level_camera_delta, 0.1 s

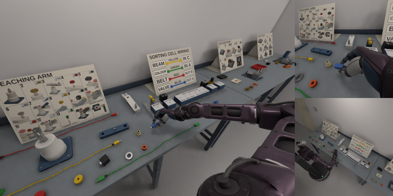R 40 440 351, -62 71 -33, -47 0 88, 1, tips 12 30 104, 16 49 105, 5 38 52, -8 35 47, -18 35 43. Base. Head -30 38. Camera 503, 0 62 79, 100 0 0

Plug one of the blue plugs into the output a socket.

R499500500500500500499t503517494i501483493m500500500r500500500l500500500 B500497500
